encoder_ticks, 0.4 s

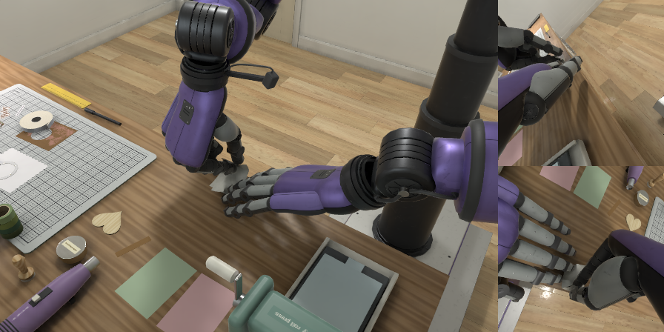R joints 13 24 -19 111 23 -112 38, 525 -349 804, -56 7 -82, 79 -23 -56, 0, tips 25 64 219, 29 90 220, 11 79 110, -18 75 98, -39 73 89. L joints 51 15 -87 86 65 -44 -28, 557 -133 730, 7 -1 -100, 8 100 -1, 52, tips 97 -182 130, 47 -251 169, 8 -268 178, -31 -253 170, -69 -213 153. Torso joints 605. Camera 1086 92 1438, -61 -43 -67, -58 82 1
2191,2319,1834,3308,2307,771,2482,0,25,64,219,29,90,220,11,79,110,-18,75,98,-39,73,89,2634,2215,1054,3028,2787,1543,1727,52,97,-182,130,47,-251,169,8,-268,178,-31,-253,170,-69,-213,153,605

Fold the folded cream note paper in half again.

2248,2320,1813,3223,2366,737,2495,0,28,82,213,32,75,215,11,79,110,-18,76,98,-38,73,89,2640,2205,1047,3020,2781,1525,1737,50,98,-181,130,47,-252,169,8,-264,183,-31,-253,170,-70,-215,149,606
